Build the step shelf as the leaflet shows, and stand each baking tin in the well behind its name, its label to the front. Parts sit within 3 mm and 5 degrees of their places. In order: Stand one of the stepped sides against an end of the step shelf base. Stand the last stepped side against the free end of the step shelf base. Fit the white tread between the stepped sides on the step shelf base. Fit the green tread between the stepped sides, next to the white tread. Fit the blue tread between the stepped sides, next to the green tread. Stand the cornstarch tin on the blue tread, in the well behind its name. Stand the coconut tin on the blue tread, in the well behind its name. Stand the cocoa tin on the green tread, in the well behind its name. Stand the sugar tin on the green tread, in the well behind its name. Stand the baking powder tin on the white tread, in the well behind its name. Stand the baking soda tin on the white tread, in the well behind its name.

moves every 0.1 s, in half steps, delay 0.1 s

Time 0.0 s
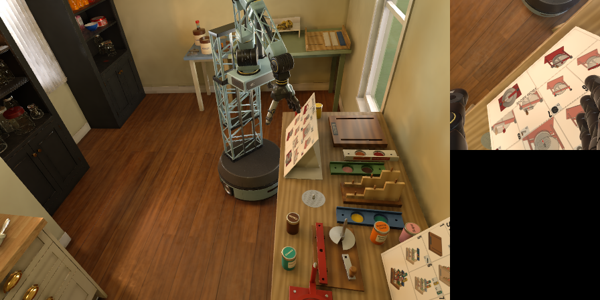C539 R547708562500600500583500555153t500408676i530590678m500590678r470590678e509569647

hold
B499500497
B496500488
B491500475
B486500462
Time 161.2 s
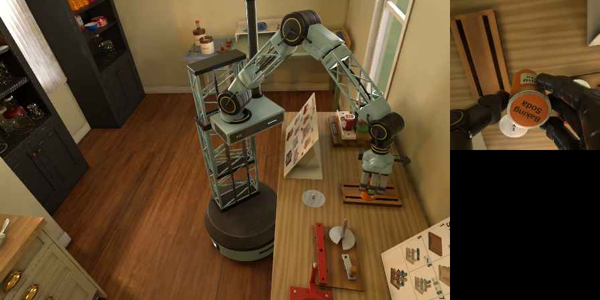C539 R615720448502600499475500403047t500468675i530523677m500539679r470521677e554585522

R496488627500418497500
R494488623500418497500t500521493r500492497
R498486618498418499500
R503484615498418499500
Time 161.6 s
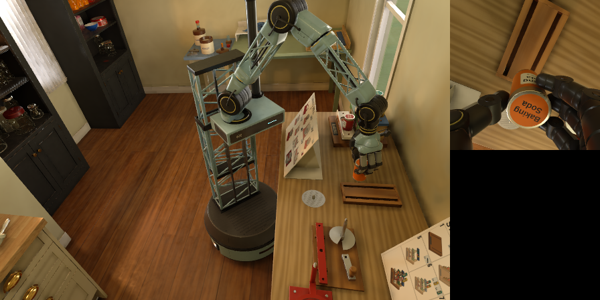C539 R615718473504600499532498405047t500468675i530522677m500539679r470521677e544575531

R509484614498418499500
R507486610498420499500
R510486610497420497500
R513486610497420497500
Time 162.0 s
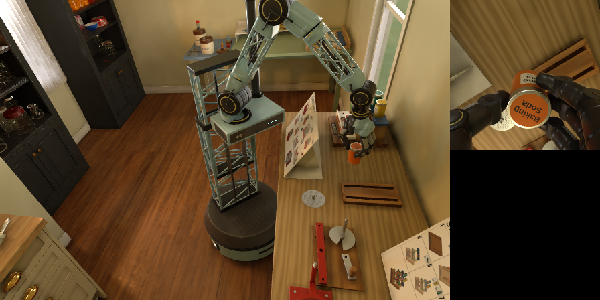C539 R617716496506600500579495439047t500468675i530522677m500538679r470521676e537570538

R511484611497418497500
R510484613497418497500
R510484613497418497500
R510484616494420498500
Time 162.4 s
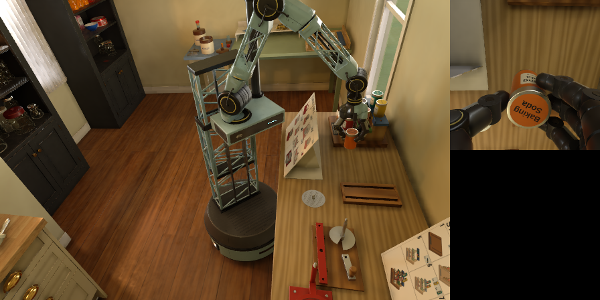C539 R620713519508600500599492492047t500468675i530522677m500538679r470521676e532566543

R516484615494420498500
R522484615495420496500
R526484613495418496500
R529486615494418498500
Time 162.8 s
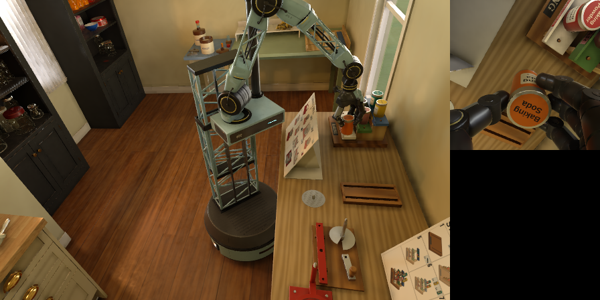C539 R623710539510600500591491541047t500468675i530522677m500539679r470521676e530565547

R533486619494418498500
R538484620493420496500
R540484617493420496500
R540486620493420496500
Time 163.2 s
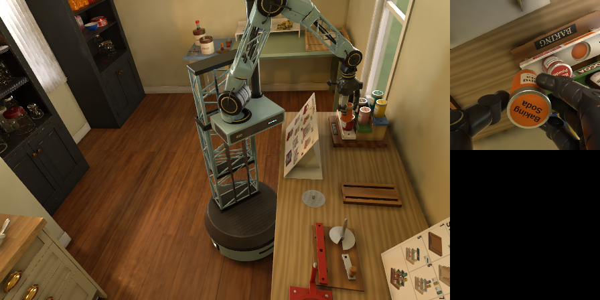C539 R631707567511599500547494588047t500468675i530522677m500539679r470521676e534566551

R548488621493420496500
R550488620493420496500
R550502615493424496500
R546528601493434496500
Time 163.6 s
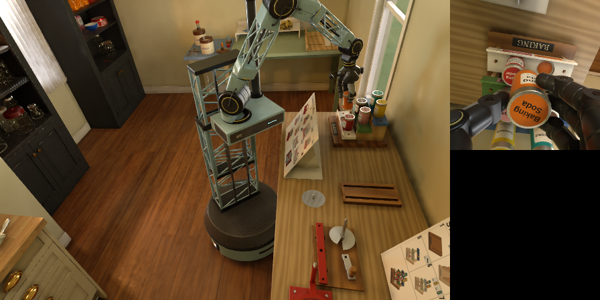C539 R641705591512599501492500600047t500468675i530522677m500539679r470521676e545571552

R530576564495458496500
R514612527500482497500e575546513
R499616502
R495592496
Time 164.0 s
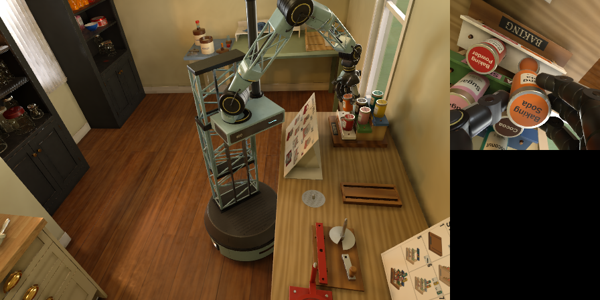C539 R646724600513599501473502596047t500468675i530522677m500539679r470521676e561580555

R494558498
R495534496
R495514496
hold
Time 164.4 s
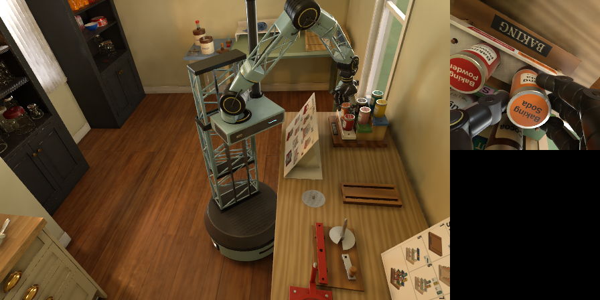C539 R645733599513599502473502596047t500468675i530522677m500539679r470521676e565583556

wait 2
R500498500
R502496501
R502496504500498500500
R503498505
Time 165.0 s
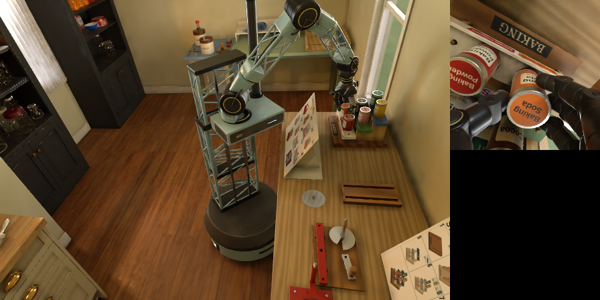C539 R645733599514599502473502596047t500468675i530522677m500539679r470521676e565583556

R502506504t500520494r500491497
R502508501
R500508500
R497506500
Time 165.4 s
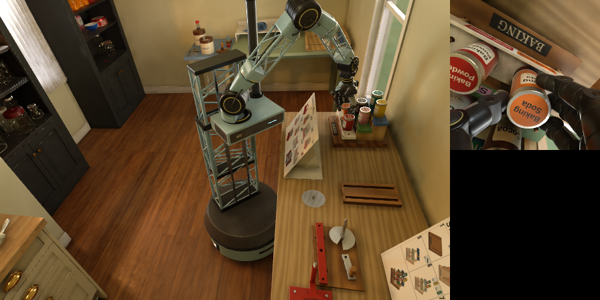C539 R646734600514599502473502596047t500468675i530522677m500538679r470521676e566584556

R494506500
R494504500
R496502499500500503500
R501502498502500507500
